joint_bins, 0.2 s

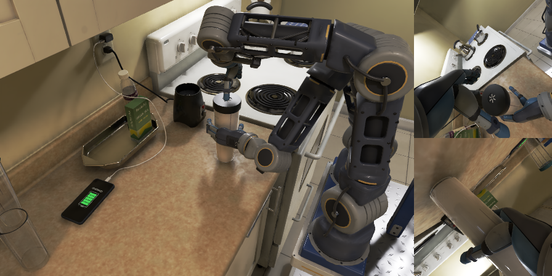R joints -45 20 11 127 80 -81 -120, 599 59 106, 52 -85 -11, 85 52 -1, 81, tips 13 -9 104, 18 86 105, 3 85 106, -11 87 102. L joints -31 1 -41 90 38 88 -89, 569 86 264, -1 0 -100, -21 98 0, 81, tips 13 24 96, 18 -99 98, 3 -100 99, -11 -100 96. Torso joints 430. Camera 263 760 686, 39 -68 -63, -87 -49 -1

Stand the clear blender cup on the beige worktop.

127 118 129 139 110 133 129 255 128 126 127 128 128 128 128 128 128 128 128 128 126 131 132 139 130 115 121 255 128 129 128 128 129 129 128 129 129 128 128 128 128
